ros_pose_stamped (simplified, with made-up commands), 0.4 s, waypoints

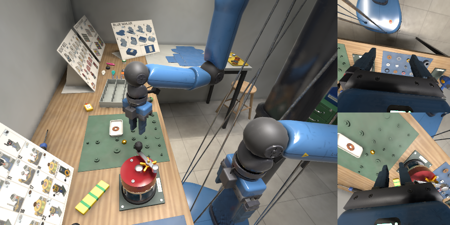R 373 -116 165, 0 1 -100, -73 68 1, 30. L 159 202 192, 0 0 -100, 0 100 0, 94. Base. Camera 407 399 645, -22 -76 -61, -97 21 9
right_pose: {position: {x: 0.3731, y: -0.1157, z: 0.1653}, orientation: {x: 0.397, y: -0.918, z: -0.004, w: 0.001}}
right_gripper: {position: 0.0300}
left_pose: {position: {x: 0.1593, y: 0.2018, z: 0.1922}, orientation: {x: 0.000, y: -1.000, z: 0.000, w: 0.000}}
left_gripper: {position: 0.0940}
base: {forward: 0.0000, left: 0.0000, turn_left: 0.000}

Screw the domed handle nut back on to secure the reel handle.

right_pose: {position: {x: 0.4037, y: -0.1611, z: 0.1139}, orientation: {x: 0.729, y: -0.685, z: 0.002, w: 0.001}}
left_pose: {position: {x: 0.1593, y: 0.2020, z: 0.1919}, orientation: {x: 0.000, y: -1.000, z: 0.000, w: 0.000}}
base: {forward: 0.0000, left: 0.0004, turn_left: 0.000}
